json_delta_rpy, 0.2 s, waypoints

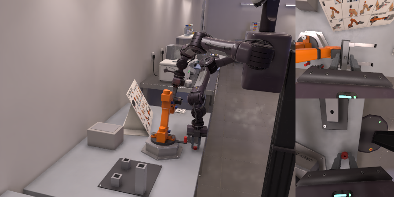R 336 41 820, 0 0 -100, -98 -21 0, 22. L 529 -125 1051, 17 6 -98, 9 -100 -4, 32. Base. Camera 98 1473 1525, 34 -90 -29, -93 -36 4

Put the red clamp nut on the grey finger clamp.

{"right": {"position": {"x": 0.0, "y": 0.0, "z": -0.1}, "rotation": {"roll": 0.0, "pitch": -0.1, "yaw": 0.0}, "grip": 0.00}, "left": {"position": {"x": 0.1, "y": -0.1, "z": 13.1}, "rotation": {"roll": 0.0, "pitch": -0.1, "yaw": 0.0}}, "base": {"forward": 0.1, "left": 0.0, "turn_left": 0.0}}
